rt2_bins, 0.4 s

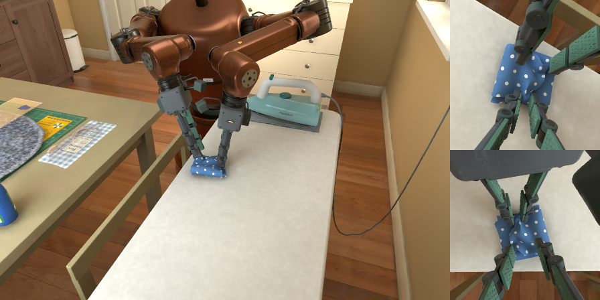R 802 240 763, 9 38 -92, 95 26 19, 37. L 788 310 732, 4 -17 -98, -97 -26 0, 15. Camera 1494 565 1302, -77 -27 -59, -33 94 0

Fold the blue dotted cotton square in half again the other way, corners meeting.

0 128 128 128 128 128 128 186 127 128 128 128 128 128 236
